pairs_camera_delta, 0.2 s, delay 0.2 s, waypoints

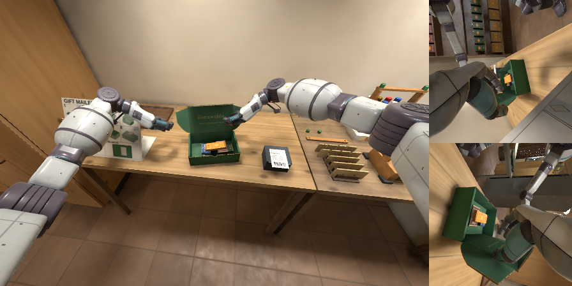R 85 -128 825, -69 12 72, -53 60 -60, 43, tips 21 25 154, 30 89 155, 6 88 155. L -246 -100 800, 58 2 82, -70 -50 50, 40, tips 21 -28 153, 30 -88 155, 6 -88 154. Base. Head -6 45. Camera 1454, 0 -71 -71

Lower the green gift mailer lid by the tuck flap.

R: position x=+10 y=+4 z=-4 rotation rx=-0.1 ry=+0.0 rz=+0.0 grip=+2 thumb thumb_x=+0 thumb_y=+0 thumb_z=+0 index index_x=+0 index_y=+2 index_z=+0 middle middle_x=+0 middle_y=+1 middle_z=+0 | L: position x=+4 y=-3 z=+0 rotation rx=-0.1 ry=-0.4 rz=-0.4 grip=+5 thumb thumb_x=+0 thumb_y=+3 thumb_z=+0 index index_x=+0 index_y=-2 index_z=+0 middle middle_x=+0 middle_y=-2 middle_z=+1 | base forward=-1 left=+0 turn_left=+0.0 | head pan=-0.3 tilt=+0.0
